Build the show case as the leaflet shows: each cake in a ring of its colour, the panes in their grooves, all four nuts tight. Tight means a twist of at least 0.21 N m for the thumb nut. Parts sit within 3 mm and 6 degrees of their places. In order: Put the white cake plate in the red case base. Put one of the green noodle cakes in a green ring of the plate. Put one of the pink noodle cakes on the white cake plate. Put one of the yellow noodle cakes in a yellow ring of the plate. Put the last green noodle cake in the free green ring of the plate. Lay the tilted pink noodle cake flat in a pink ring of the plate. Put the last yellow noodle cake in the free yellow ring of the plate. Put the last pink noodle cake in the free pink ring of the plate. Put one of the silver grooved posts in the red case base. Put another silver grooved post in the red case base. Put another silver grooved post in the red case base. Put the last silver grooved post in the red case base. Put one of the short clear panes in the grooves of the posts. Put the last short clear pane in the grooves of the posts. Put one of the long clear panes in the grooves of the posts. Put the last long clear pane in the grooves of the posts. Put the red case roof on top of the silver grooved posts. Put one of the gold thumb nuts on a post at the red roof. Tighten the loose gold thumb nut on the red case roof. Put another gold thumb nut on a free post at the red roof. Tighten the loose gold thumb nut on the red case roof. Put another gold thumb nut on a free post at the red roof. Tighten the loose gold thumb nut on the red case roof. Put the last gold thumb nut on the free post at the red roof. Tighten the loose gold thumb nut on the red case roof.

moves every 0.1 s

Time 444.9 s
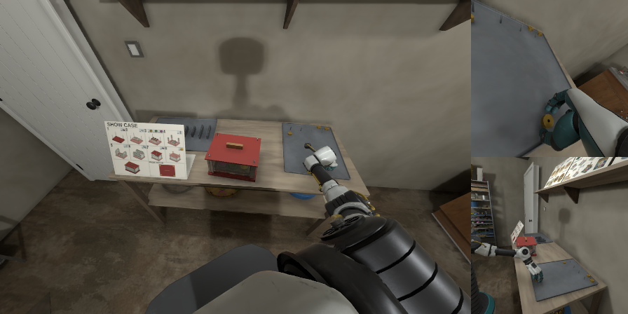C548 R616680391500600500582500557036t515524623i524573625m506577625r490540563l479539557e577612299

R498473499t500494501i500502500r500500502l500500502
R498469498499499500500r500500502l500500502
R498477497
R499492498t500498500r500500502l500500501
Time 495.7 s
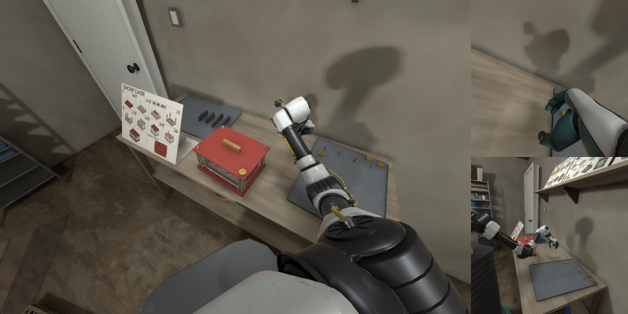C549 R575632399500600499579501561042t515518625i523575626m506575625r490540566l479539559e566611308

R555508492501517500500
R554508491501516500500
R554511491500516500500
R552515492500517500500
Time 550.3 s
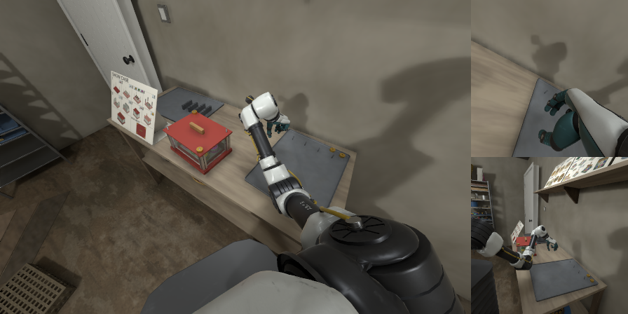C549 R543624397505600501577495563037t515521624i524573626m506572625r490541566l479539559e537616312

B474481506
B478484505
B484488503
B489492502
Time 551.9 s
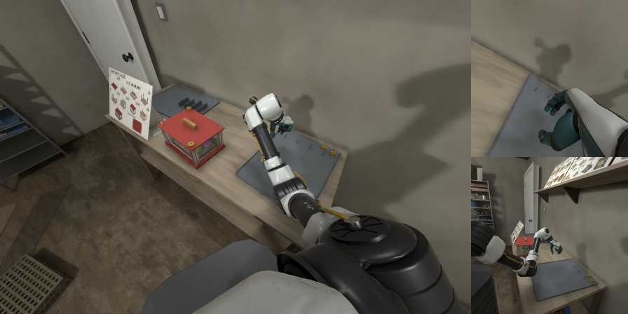C549 R550625397505600501577495563037t515521624i524573626m506572625r490541566l479539559e544616311

R547510498500503500500
R550510499501504499500
R550510501501505499500
R551511501501506499500
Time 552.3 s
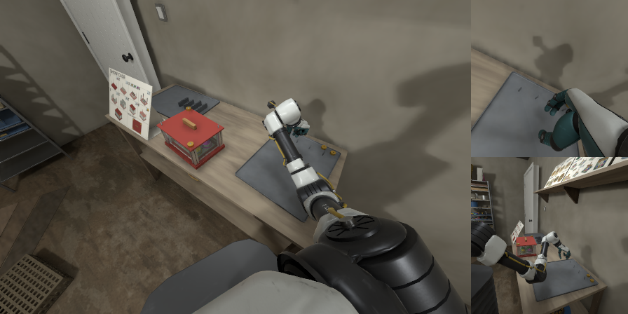C549 R569631397506600501581495559037t515521624i524573626m506572625r490541566l479539559e561614308

R553512500501506499500
R553511499502507499500
R554511499502508499500
R554510499502507499500
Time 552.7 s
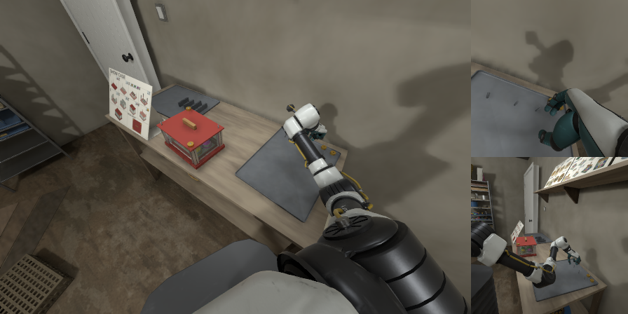C549 R592636397507600502586493550037t515521624i524573626m506572625r490541566l479539559e576608304

R554509498502506499500
R552507498502505498500
R551507497502504498500
R549509496
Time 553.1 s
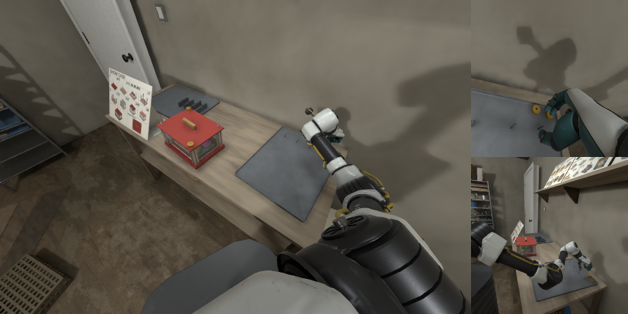C549 R614641397509600504589491544037t515521624i524573626m506572625r490541566l479539559e585601302

R546510495501501499500
R534511495501501499500
R521511497500502499500
R508507498
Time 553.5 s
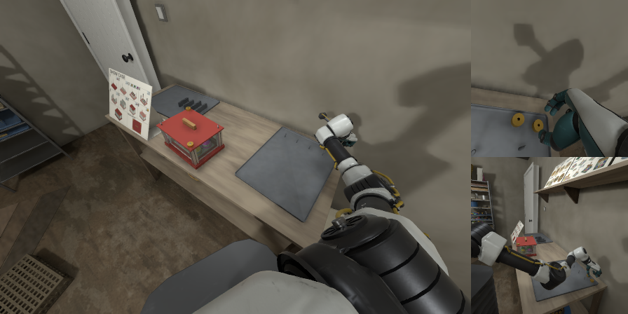C549 R629646396509599504590490542037t515521624i524573626m506572625r490541566l479539559e587599302

hold
hold
R499498498
hold
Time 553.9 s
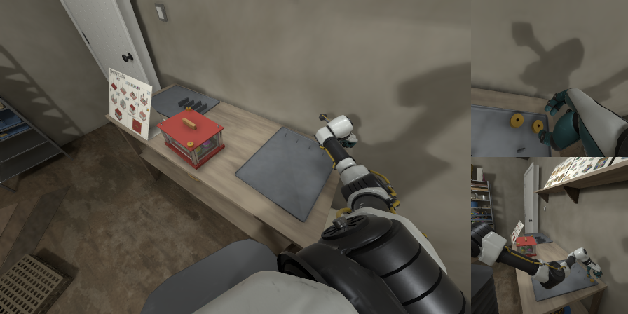C549 R630647396510599504590489542037t515521624i524573626m506572625r490541566l479539559e586599303

hold
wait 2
R498508499501500500500
R498518499i500499500
R498523499
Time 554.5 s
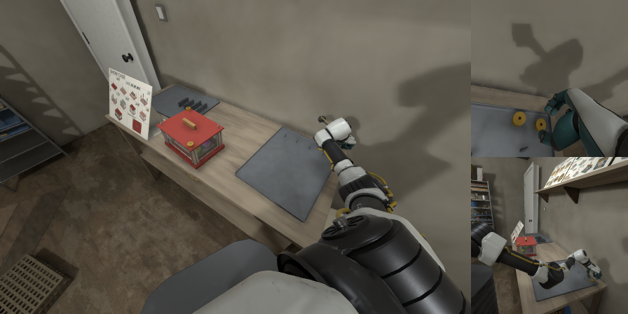C549 R629650396510599505590489542037t515521624i524573626m506572625r490541566l479539559e584601303

R499519499
R499511499t500501500
hold
Rt500505500i500494500m500495500
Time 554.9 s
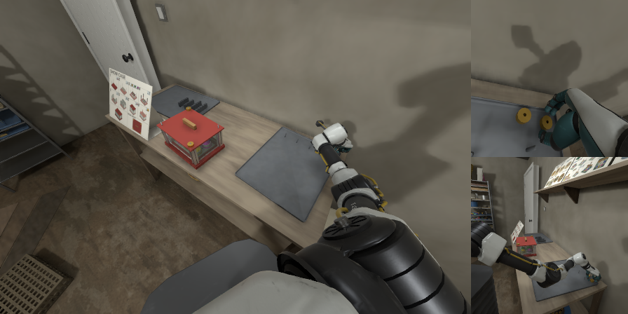C549 R630656397510599505590489542036t515521624i524571626m506572625r490541566l479539559e581603305

hold
Rt500504500i500494500m500495500
Rt500504500i500494500m500495500
Ri500494500m500495500
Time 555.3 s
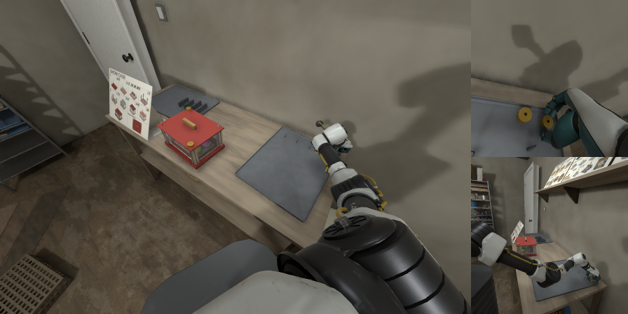C549 R630656397510599505590489542025t515525624i524565626m506566625r490541566l479539559e581603305

Rt500504500i500494500m500495500
Rt500502499i500498499m500499499
Rt501506498i499497498m500498498r500500498l500500499
Rt501508498m500498498r500500497l500500497
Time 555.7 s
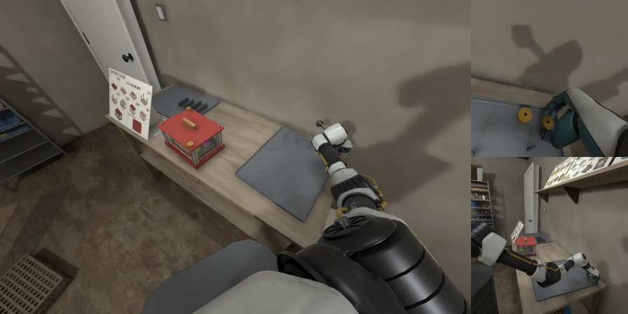C549 R630656397509599505590489542023t515525624i524562625m506564625r490541565l479539559e581603305

Ri499497499m500497499
R499499498r500500497
Rr500500497l500500498
Rl500500498
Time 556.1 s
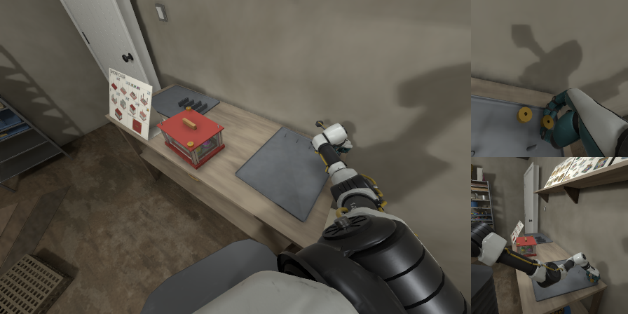C549 R629656397509599505590489542022t515526624i524562625m507564625r490541561l479539556e581603305

R499497498r500500497l500501498
R500486498
R500474498t500506499r500501498l500501498
R500464498t500505499m500498499
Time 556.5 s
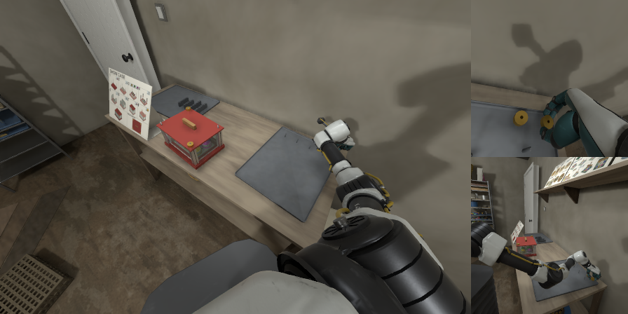C549 R629650396510599505590489542022t515526624i524562625m507564625r490541559l478541553e584601303

R498465498r499501500
R498476499l500500501
R499490499i500497500
R499497499
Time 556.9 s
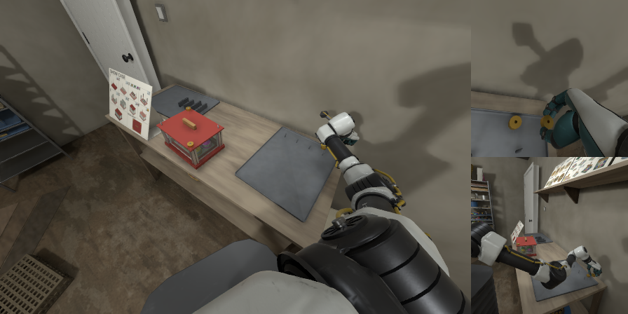C549 R629643396510599505590489542022t515526624i524562626m507565625r490542559l478541554e588597302

hold
hold
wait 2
R500497499
hold
